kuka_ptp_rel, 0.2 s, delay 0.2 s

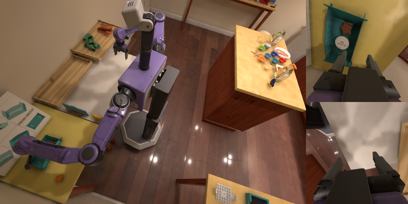R joints 131 69 49 132 -52 -95 -7, 383 -249 973, 0 0 -100, 100 5 0, 94. L joints 109 102 64 89 -65 -100 -53, 356 642 893, -1 2 -100, -95 -31 0, 62. Torso joints 754. Base. Camera -180 543 1865, 11 -49 -86, -89 -43 13

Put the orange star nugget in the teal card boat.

R: PTP_REL {A1 0.01, A2 -0.05, A3 0.01, A4 0.02, A5 0.01, A6 0.01, A7 0.05}
L: PTP_REL {A1 -0.56, A2 4.58, A3 2.08, A4 -0.86, A5 -1.13, A6 -1.06, A7 -1.49}
